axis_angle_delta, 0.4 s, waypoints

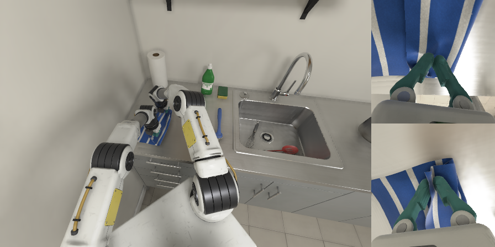R 621 -321 939, 18 -24 -95, -72 -70 4, 1. L 501 -192 940, 5 -8 -100, -83 -56 0, 0. Camera 6 -46 1658, 50 -35 -79, -57 -82 0

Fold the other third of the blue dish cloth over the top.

right gripper: 0.0
left position: 0.0 0.0 0.0
